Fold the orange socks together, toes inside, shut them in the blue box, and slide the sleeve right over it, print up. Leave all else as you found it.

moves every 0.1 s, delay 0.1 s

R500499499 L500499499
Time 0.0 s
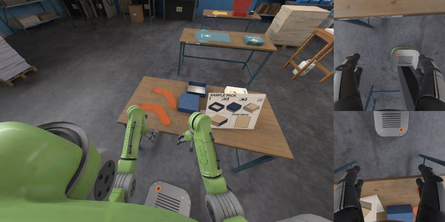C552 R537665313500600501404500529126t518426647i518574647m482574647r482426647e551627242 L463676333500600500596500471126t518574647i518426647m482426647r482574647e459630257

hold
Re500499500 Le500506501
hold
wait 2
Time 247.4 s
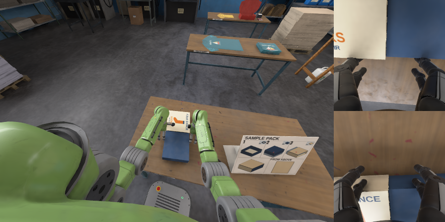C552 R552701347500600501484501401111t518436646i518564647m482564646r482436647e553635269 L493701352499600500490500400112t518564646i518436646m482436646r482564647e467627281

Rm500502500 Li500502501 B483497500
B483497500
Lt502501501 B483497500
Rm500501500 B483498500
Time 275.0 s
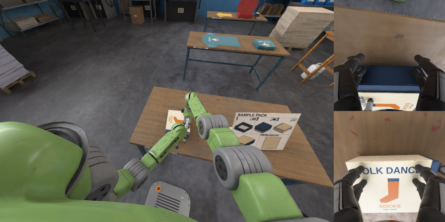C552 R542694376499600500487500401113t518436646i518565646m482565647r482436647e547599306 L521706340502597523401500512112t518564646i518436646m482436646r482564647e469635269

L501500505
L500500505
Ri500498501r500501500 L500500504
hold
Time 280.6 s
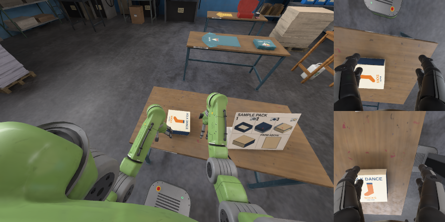C552 R563665344499600500487500401126t518426647i518574647m482574647r482426647e557627271 L490666332502599511400501509126t518574647i518426646m482426646r482574647e458621257

done
